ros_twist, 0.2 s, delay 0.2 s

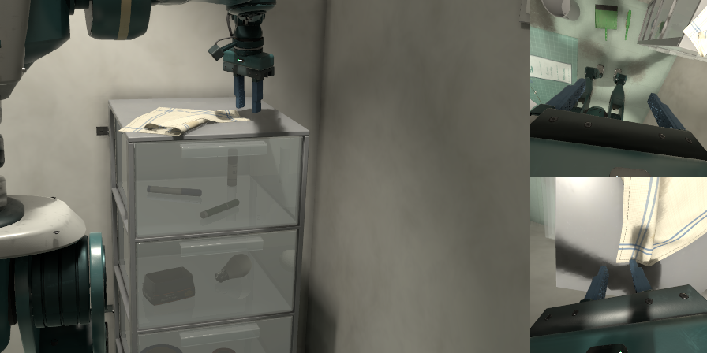R 567 -556 253, 12 -7 -99, 84 54 6, 38. L 347 -65 467, 0 0 -100, 0 -100 0, 110. Camera -919 -105 564, 91 -30 -29, -31 -95 4

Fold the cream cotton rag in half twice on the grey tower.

right_twist: {linear: {x: 0.003, y: 0.001, z: -0.038}, angular: {x: 0.00, y: 0.00, z: 0.00}}
right_gripper: {position: 0.038}
left_twist: {linear: {x: 0.000, y: 0.000, z: 0.000}, angular: {x: 0.00, y: 0.00, z: 0.00}}
left_gripper: {position: 0.110}
